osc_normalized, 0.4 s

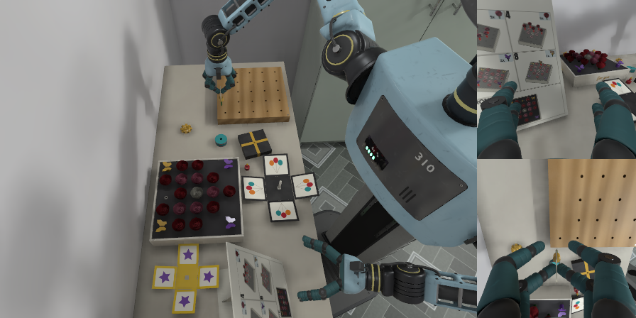R 259 -565 921, -3 -7 -100, -94 34 0, 33, tips 18 -24 131, 19 25 131, -19 7 126, -19 -7 126. L 274 63 886, 80 -54 -26, -56 -83 0, 112, tips 19 66 131, 19 -66 131, -19 -66 131, -19 66 131. Base. Camera 483 142 1642, -20 -49 -85, -92 39 -1

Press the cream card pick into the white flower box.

[0.378, 0.322, 0.069, 0.000, 0.000, 0.000, 0.41, 0.000, 0.000, 0.000, 0.000, 0.000, 0.000, 0.000, 0.000, 0.000, 0.000, 0.000, 0.000, 0.000, -0.001, 0.000, 0.000, 0.000, 0.000, -1.00, 0.000, 0.000, 0.000, 0.000, 0.000, 0.000, 0.000, 0.000, 0.000, 0.000, 0.000, 0.000, 0.000, 0.000, 0.000]
